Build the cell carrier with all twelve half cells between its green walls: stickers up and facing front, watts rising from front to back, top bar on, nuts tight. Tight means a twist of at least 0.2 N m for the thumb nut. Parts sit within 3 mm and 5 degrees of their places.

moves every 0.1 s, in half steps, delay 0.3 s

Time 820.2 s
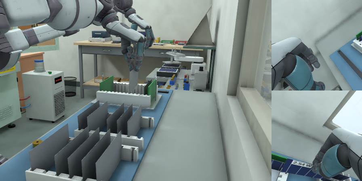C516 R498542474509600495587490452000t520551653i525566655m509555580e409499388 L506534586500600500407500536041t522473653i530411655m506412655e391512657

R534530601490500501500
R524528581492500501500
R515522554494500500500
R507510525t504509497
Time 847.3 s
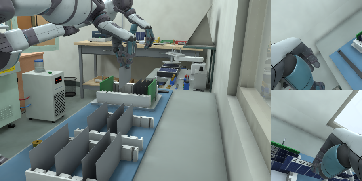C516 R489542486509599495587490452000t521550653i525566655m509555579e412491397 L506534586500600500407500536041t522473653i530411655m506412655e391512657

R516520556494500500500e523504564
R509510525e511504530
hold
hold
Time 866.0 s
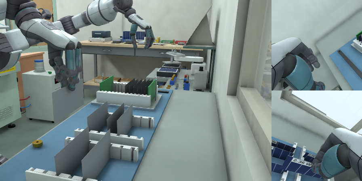C516 R454541404510599496587489452000t521551653i526567654m509554583e344520338 L506534586500600500407500536041t522473653i530411655m506412655e391512657

R537502610500498500500e600464556
R537502610
R537500610
R537500610e589458572
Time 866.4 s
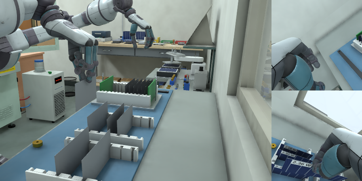C516 R461541426510599496587489452000t521551653i526566654m509554580e365513347 L505534586500600500407500536041t522473653i530411655m506412655e391512657

R537500610502500499500e585458578
R536498608t503507498i500493498m500501499e579462580
R537500610
R537500610
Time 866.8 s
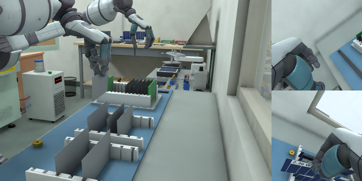C516 R469541448510599495587489452000t521551653i526566654m509555579e385506360 L506534586500600500407500536041t522473653i530411655m506412655e391512657

R537502610
R534502609
R534506609e562484597
R535512611497500499500
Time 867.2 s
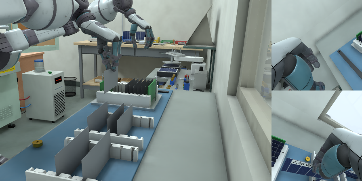C516 R476541470510599496587490452000t521551653i525566655m509556578e401500377 L506534586500600500407500536041t522473653i530411655m506412655e391512657

R534520609494498500500
R531528606491498503500t504508497
R528528596490500501500
R520524576492500501500
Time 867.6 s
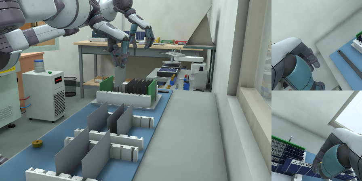C516 R483542489510599495587489452000t521551653i525566655m509556578e414497397 L505534586500600500407500536041t522473653i530411655m506412655e391512657

R514516550
R506508523497500499500
hold
hold
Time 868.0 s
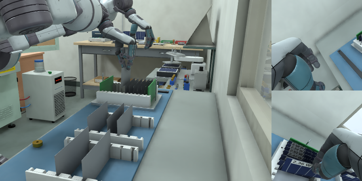C516 R488548510507599488588488453000t521551652i525566655m509556578e424497418 L506534586500600500407500536041t522473653i530411655m506412655e391512657

hold
hold
R500506500506504498500
R501510497509506497500
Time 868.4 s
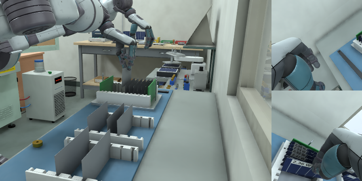C516 R489548511508599487587487453000t521551652i525566655m509556578e425497422 L505534586500600500407500536041t522473653i530411655m506412655e391512657

R501514497
R502512499504502499500
R501512504
R501514504
R499516503499500498500
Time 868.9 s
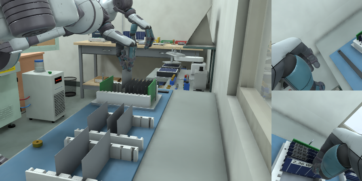C516 R489550511509599491586488451000t521551652i525566655m509556578e425499420 L505534586500600500407500536041t522473653i530411655m506412655e391512657

R497520499501500497500
R494526494506500494500
R492530490510500492500
R493522492
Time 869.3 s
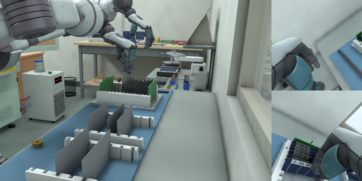C516 R489553512510599492586488450000t521551652i525566655m509556578e426500420 L505534586500600500407500536041t522473653i530411655m506412655e391512657

hold
hold
Rt505508498
hold
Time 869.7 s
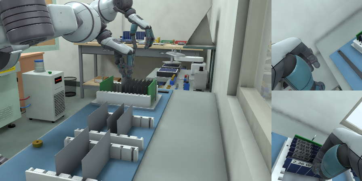C516 R488558510514599496585486450000t521551652i525566655m509556578e425504416 L506534585500600500407500536041t522473653i530411655m506412655e391512657

R501508497502500499500t502504499i500497499
R501522496504500499500t499500500i500500501
R500528494506500500500i500501500
R499520496t500499499i500500499
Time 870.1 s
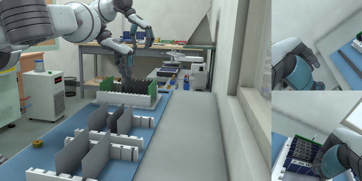C516 R488558511514599496585486450000t521550653i525566655m509556578e426504416 L505534586500600500407500536041t522473653i530411655m506412655e391512657

R499510498t500499500i500500499
Rt500499500i499504500
Rt500496500i499507499
Ri499509498
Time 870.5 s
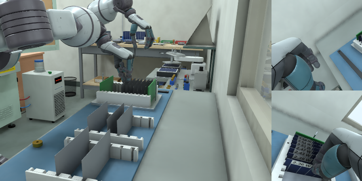C516 R488562510514599499585487449000t520549653i525566655m509556578e426507414 L506534586500600500407500536041t522473653i530411655m506412655e391512657

Ri499510497
Rt501499500i500505500m500500501
hold
Rt501499501i499508503m500499507
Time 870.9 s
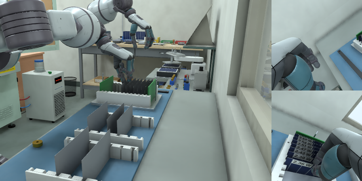C516 R488563510514599499585487449000t520546653i524570654m509556578e426507414 L505534586500600500407500536041t522473653i530411655m506412655e391512657

R502486499t501500501i499505502m500499514
R501470497i499501501
R500462475t500501500i500499501
R493470445t500503499i500498499
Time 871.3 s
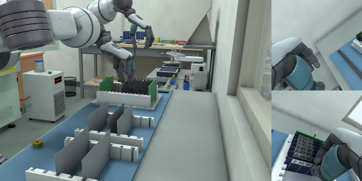C516 R488563510514599499585488449000t521544653i525572653m509555581e426507414 L505533586500600500407500536041t522473653i530411655m506412655e391512657

R492484412498500501500t499500500i500501500
R494494392499498503500i500501500
R494500381499498503500t500503499i500497500m500500499e446498400
R494500381499498503500t501507498i501493499m500499496e443502404
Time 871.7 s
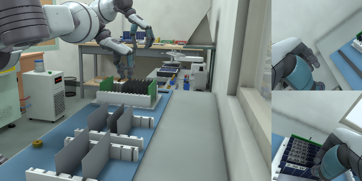C516 R488557506514599499585487449000t522545653i524573655m509555593e423504410 L506534586500600500407500536041t522473653i530411655m506412655e391512657

R493498384t501509497i501492498
R493500384499500503500t500496501i500501501m500500502
R494500381497500503500
R494500381
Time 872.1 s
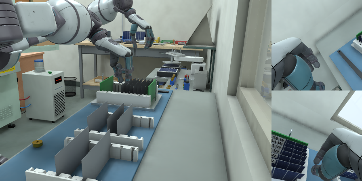C516 R486556483513599498586488450000t522548652i524570654m509554591e413504390 L506534585500600500407500536041t522473653i530411655m506412655e391512657

R494500381e425512420
R492502382499500503500
R493502384497498503500
R493508384
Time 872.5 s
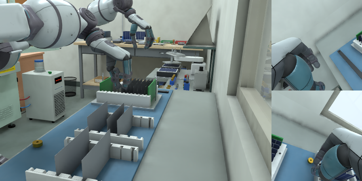C516 R485556459512599497586488451000t522545653i524571655m509554593e400508373 L506534586500600500407500536041t522473653i530411655m506412655e391512657

R496526404
R497548431
R498554465e476524479
R500544487e491510493
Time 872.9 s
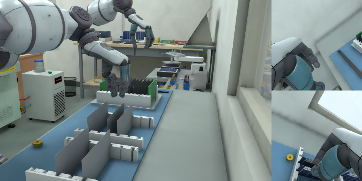C516 R483557436510599496587489452000t521545653i524571655m509554593e385512358 L505534586500600500407500536041t522473653i530411655m506412655e391512657

R499524498498500501500e499506498
R501508502e503500501
Re503502501
hold
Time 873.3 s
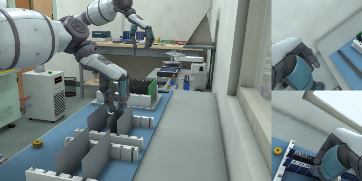C516 R482566426510599496587489452000t521545653i524571655m509554593e379517353 L506534586500600500407500536041t522473653i530411655m506412655e391512657

hold
Rt500503500i500497500
R501498502t500505500i501495500
Rt500505500i501494500
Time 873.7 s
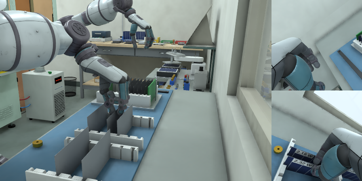C516 R482567426510599495587489452000t521545653i524571655m509554593e379517353 L505534586500600500407500536041t522473653i530411655m506412655e391512657

R501496502t500505500
R500484500t500503499i500496498m500500499
R502466499t501506497i501492497m500500496
R501438502t501509496i502490496
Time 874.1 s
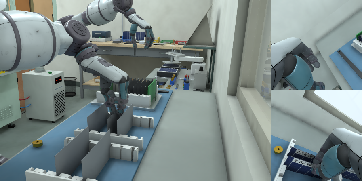C516 R482567426510599495587489452000t522548653i525568656m509554593e379517353 L505534586500600500407500536041t522473653i530411655m506412655e391512657

R500416506i502491497m500500496
R499404526m500500496e514454521
R498410549i501492497m500500496e529448534
R498432579m500500496e546454545
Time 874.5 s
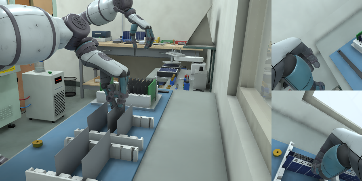C516 R483561426510599495587489452000t522550653i525566655m509555590e379515354 L506534586500600500407500536041t522473653i530411655m506412655e391512657

R497458599e558460556
R496482610t501508498m500500496e564468562
R495492612e563470565
R493500613m500500496e563472569
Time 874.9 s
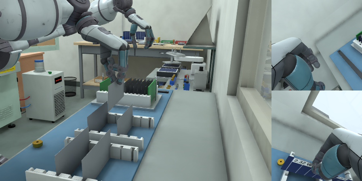C516 R482543435510599496587489452000t522550652i525566655m509555585e384506359 L505533586500600500407500536041t522473653i530411655m506412655e391512657

R493500613
R496500614m500501498
R496502614
R498504613
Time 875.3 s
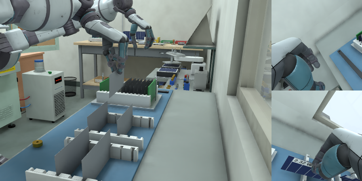C516 R481541458510599495587489452000t522550653i525566655m509555581e397500372 L506534586500600500407500536041t522473653i530411655m506412655e391512657

R500506613e555486589
R506514612498498501500e552482598
R513520610494498502500
R520526603492500503500
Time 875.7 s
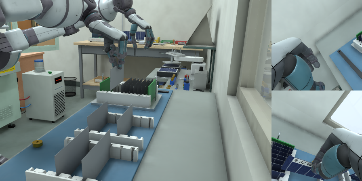C516 R480541480510599495587489452000t522550653i525566655m509556579e409496389 L506534586500600500407500536041t522473653i530411655m506412655e391512657

R521530594491500503500
R517528572492500501500
R513520548494500500500
R507508521
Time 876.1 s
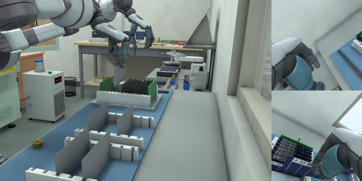C516 R483544502508599492587489453000t522550653i525566655m509556579e419494410 L505534586500600500407500536041t522473653i530411655m506412655e391512657

R502502506
hold
hold
hold
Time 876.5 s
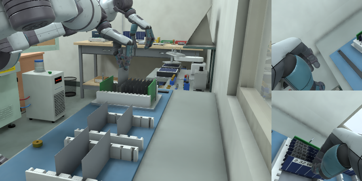C516 R486549513507599487587488453000t522550653i525566655m509556579e424494423 L506534586500600500407500536041t522473653i530411655m506412655e391512657

R500506500497500497500
R500512500496500495500
R498516501
R498516501
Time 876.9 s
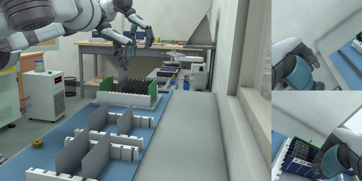C516 R486549513507599487587488453000t522550653i525566655m509556579e424494423 L505534586500600500407500536041t522473653i530411655m506412655e391512657

R501514502
R501514504
R501516504
R498518501501502497500
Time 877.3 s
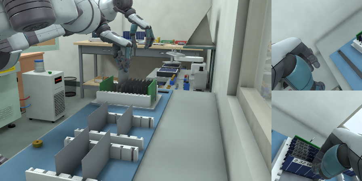C516 R485551513509599486587485453000t522550653i525566655m509556579e425495423 L505534586500600500407500536041t522473653i530411655m506412655e391512657

R494526496504500494500
R492530490508500493500
R495522491509500495500
hold
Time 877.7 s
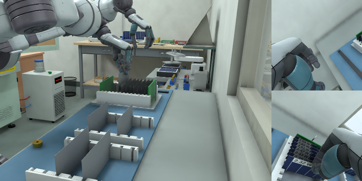C516 R486554514510599486587485453000t522550653i525566655m509556579e425497424 L506534586500600500407500536041t522473653i530411655m506412655e391512657

R498500501
hold
hold
hold
